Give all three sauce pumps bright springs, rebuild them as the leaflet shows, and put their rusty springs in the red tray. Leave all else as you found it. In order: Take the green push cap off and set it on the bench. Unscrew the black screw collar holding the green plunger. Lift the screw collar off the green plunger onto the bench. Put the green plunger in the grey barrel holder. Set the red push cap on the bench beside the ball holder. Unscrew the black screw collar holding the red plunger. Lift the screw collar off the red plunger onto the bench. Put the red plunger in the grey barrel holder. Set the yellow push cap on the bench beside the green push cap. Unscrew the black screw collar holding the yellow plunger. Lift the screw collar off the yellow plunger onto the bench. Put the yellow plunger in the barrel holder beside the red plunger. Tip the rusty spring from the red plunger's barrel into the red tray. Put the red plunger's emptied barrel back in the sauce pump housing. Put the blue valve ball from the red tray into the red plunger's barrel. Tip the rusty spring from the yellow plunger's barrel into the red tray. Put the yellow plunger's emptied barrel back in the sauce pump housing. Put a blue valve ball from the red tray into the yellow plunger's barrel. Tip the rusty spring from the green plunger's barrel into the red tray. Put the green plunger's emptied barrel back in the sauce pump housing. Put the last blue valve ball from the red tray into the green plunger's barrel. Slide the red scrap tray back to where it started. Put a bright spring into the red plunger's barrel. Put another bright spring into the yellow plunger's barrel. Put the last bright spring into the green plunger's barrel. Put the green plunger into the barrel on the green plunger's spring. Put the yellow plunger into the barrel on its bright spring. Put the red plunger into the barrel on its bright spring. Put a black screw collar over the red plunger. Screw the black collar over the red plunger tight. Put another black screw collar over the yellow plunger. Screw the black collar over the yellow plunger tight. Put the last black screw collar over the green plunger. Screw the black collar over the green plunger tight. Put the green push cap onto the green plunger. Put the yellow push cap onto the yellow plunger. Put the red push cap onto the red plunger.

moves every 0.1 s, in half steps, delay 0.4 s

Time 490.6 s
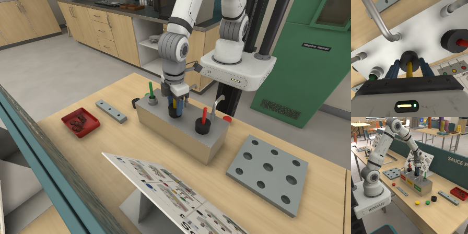C545 R500603363498600504549504413053e537477415

R502502499500592500500
R502502499500604500500
R502502499500608500500
R500502500500608500500
R500502500500608500500
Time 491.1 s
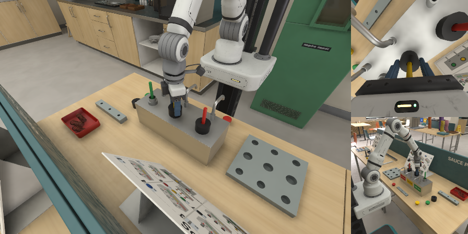C545 R500603363500600504505504400053e537477415

R500502500500608500500
R500500500500608500500
R500500500500608500500
R500500500500608500500
R500500500500608500500
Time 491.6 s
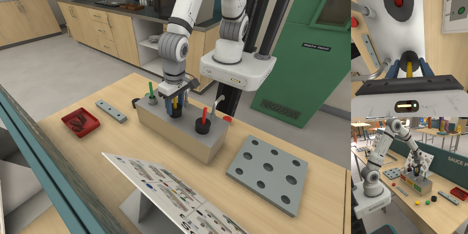C545 R500603362503600502424504435053e537477415

R500500500502608499500
R500500500502606499500
R500500500500606500500
R500500500500608500500
R500500500500608500500
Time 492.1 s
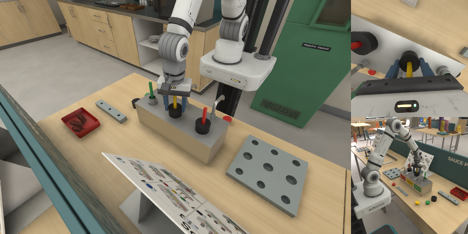C545 R499603363504600498408504539053e537477415

R500500500500608500500
R500500500500608500500
R500500500500608500500
R500500500500606500500
R500500500500606500500
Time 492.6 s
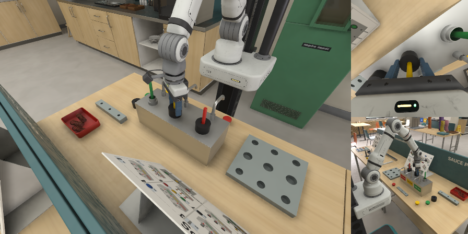C545 R499603363501600496484504599053e537477415

R500500500502608499500
R500500500502608499500
R500500500502608499500
R500498500502608499500
R500498500500602500500
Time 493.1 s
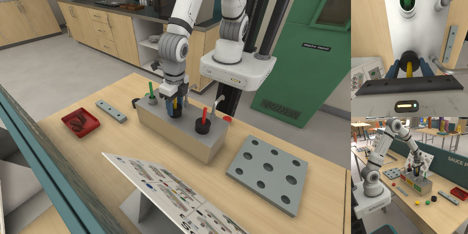C545 R499603364497600497568504573053e537477415

R500500500500578500500
R500500500500550500500
R500500500500524500500
R500500500499508498500
hold
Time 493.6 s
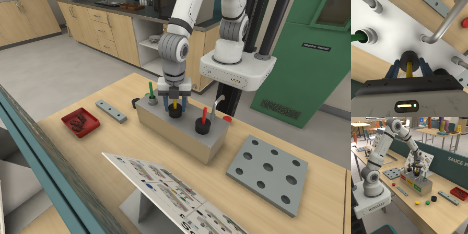C545 R500604363496600501598504481053e537477415

hold
R500500500500500500514
R500500500500500500511
hold
hold
R500498500500498500500
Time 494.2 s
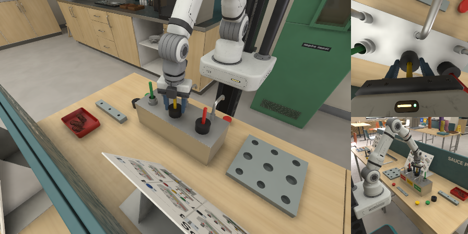C545 R500604363496600502595504470053e537477415

R500498500500484500500
R500500500500464500500
R500500500500434500500
R500500500500408500500
R500500500499396498500
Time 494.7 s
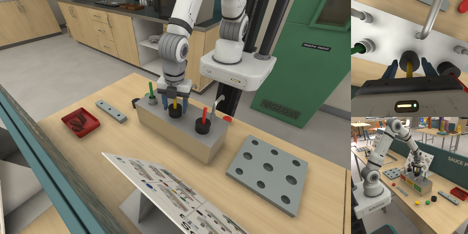C545 R500603363496600501597504474064e537477415

R500500500499394498500
R501500502500394500500
R501500502500394500500
R500500500500392500500
R499500498500392500500
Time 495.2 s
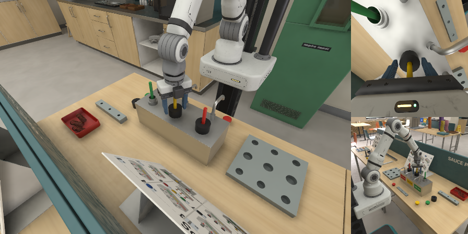C545 R499604363497600498585503553064e536477415

R500500500500394500500
R500498500500394500500
R500498500500394500500
R500500500499394498500
R500500500499394498500
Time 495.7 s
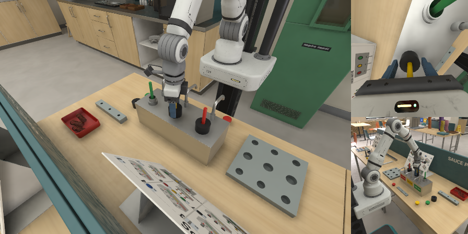C545 R499604363500600497501503600064e536477415

R498500501498394501500
R501500502498394501500
R501500502500392500500
R500498500500392500500
R500498500500394500500
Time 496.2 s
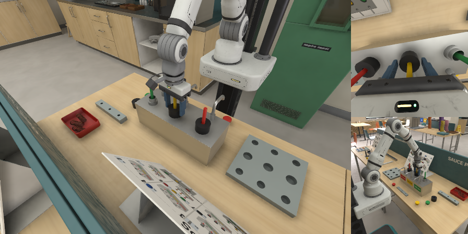C545 R499604363504600497422504563064e536477415

R500500500500394500500
R500500500500394500500
R500500500498394501500
R500500500498394501500
R500500500500394500500
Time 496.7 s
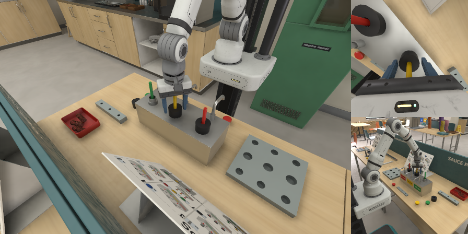C545 R499604362504600502409505459064e536477415

R500500500500394500500
R500500500500394500500
R501498502500398500500
R500498500500422500500
R500498500500450500500
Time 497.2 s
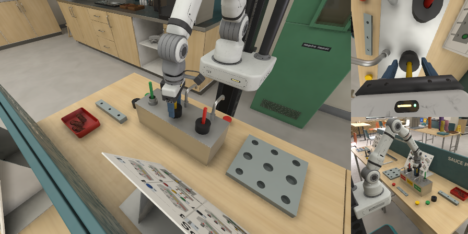C545 R500604362501600504485504401064e536477415

R500500500500474500500
hold
hold
R500498500498502501460
R500498500498502501460
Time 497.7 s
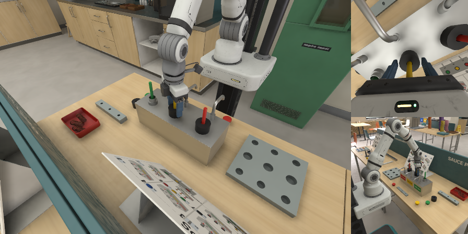C545 R500603363499600504545504411064e536477415

R500500500500500500460
R500500500502500499460
R500500500500502500490
R500502500500516500490
R502502499500536500490
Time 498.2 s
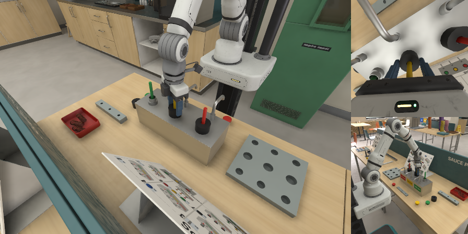C545 R500603363498600503546504411053e537477415

R502504499500566500500
R502504499500592500500
R502504499500604500500
R502502499500608500500
R502502499500608500500
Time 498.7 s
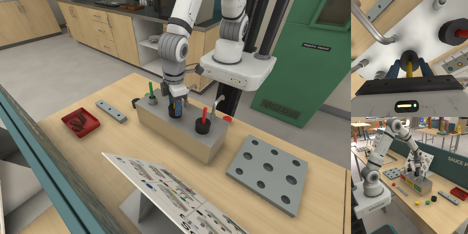C545 R500603363500600504520504402052e537477415

R502502499500608500500
R502502499500608500500
R500502500500608500500
R499502498500608500500
R499502498500608500500
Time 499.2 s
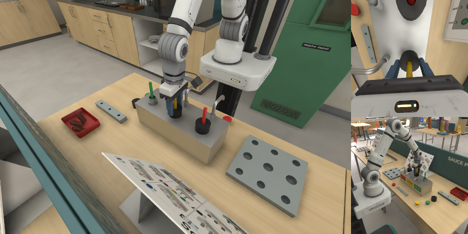C545 R499604362503600503429504429052e537477415

R499502498500608500500
R499502498500608500500
R499502498500608500500
R499502498500608500500
R499502498500606500500
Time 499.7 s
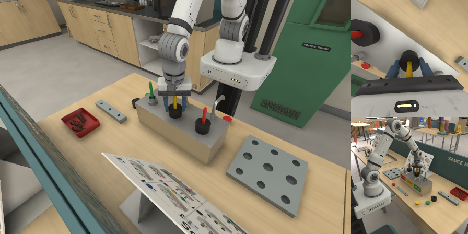C545 R499604363504600499401504512052e536477415

R497502499500606500500
R497502499500608500500
R497502499500608500500
R497502499500608500500
R497502499500608500500
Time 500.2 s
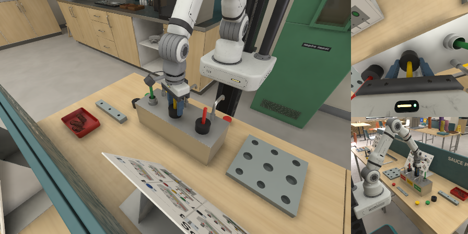C545 R499604363501600496465504594052e537477415

R498502501500608500500
R498502501500608500500
R498500501500608500500
R498500501500608500500
R498500501500608500500
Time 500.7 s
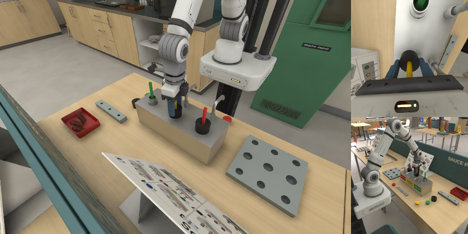C545 R500604363498600497560504580052e536477415

R498500501500602500500
R500502500500578500500
R500502500500550500500
R500502500500524500500
hold
